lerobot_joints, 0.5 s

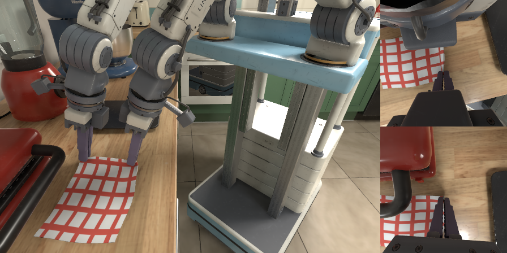R joints -13 57 76 -22 43 -97, 838 -117 31, 16 -22 -96, -82 -58 0, 3. L joints -19 49 94 27 24 -60, 772 -27 31, 18 -25 -95, -82 -57 0, 3. Torso joints 800. Camera 964 321 367, -62 -56 -55, -68 74 1
{"right_j1.pos": -13.2, "right_j2.pos": 57.2, "right_j3.pos": 75.8, "right_j4.pos": -21.7, "right_j5.pos": 42.8, "right_j6.pos": -96.7, "right_grip.pos": 3, "left_j1.pos": -18.5, "left_j2.pos": 49.4, "left_j3.pos": 94.4, "left_j4.pos": 26.8, "left_j5.pos": 24.1, "left_j6.pos": -59.8, "left_grip.pos": 3, "t1.pos": 799.6}

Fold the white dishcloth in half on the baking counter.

{"right_j1.pos": -17.7, "right_j2.pos": 49.5, "right_j3.pos": 82.9, "right_j4.pos": -34.0, "right_j5.pos": 44.4, "right_j6.pos": -85.0, "right_grip.pos": 7, "left_j1.pos": -16.8, "left_j2.pos": 38.8, "left_j3.pos": 107.4, "left_j4.pos": 53.9, "left_j5.pos": 19.5, "left_j6.pos": -85.8, "left_grip.pos": 8, "t1.pos": 799.8}
